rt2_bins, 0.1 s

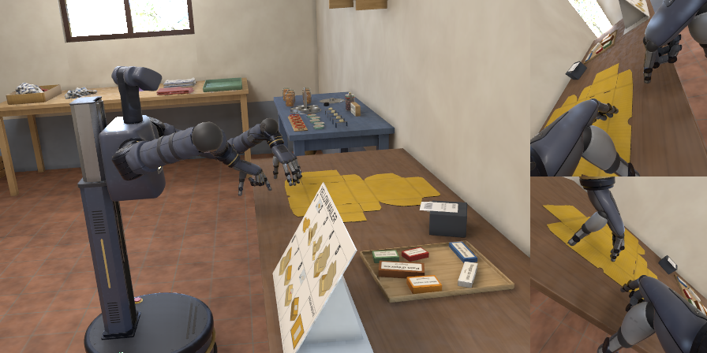R 479 -79 842, 10 0 -100, 100 0 10, 68, tips 16 -10 124, 15 104 124, 6 44 75, -10 40 66, -21 39 59. L 598 32 839, 1 -2 -100, -48 88 -2, 96, tips 15 12 123, 21 -106 124, 4 -106 125, -13 -107 122, -28 -104 102. Base. Camera 444 -2010 1517, 4 95 -31, 100 -6 -6

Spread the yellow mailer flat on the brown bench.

0 141 119 130 128 128 128 65 128 128 128 128 128 128 128 128 128 128 128 128 128 128 128 135 137 131 128 127 138 0 128 128 128 128 128 128 128 128 128 128 128 128 128 128 128 128 128 128
